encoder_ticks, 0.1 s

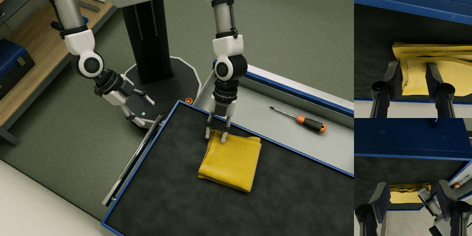R joints 136 -2 98 70 -32 -111, 653 -130 1055, 36 48 -80, -80 60 0, 60. L joints 119 -14 69 45 -24 -59, 764 63 994, 45 -29 -84, 57 82 2, 34. Torso joints 700. Camera 1087 -117 1766, -47 9 -88, 28 96 -5
3595,2021,3164,2842,1689,787,60,3399,1894,2828,2557,1773,1381,34,700

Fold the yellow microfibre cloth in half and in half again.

3594,2021,3164,2842,1689,787,60,3385,1914,2796,2560,1718,1393,34,700
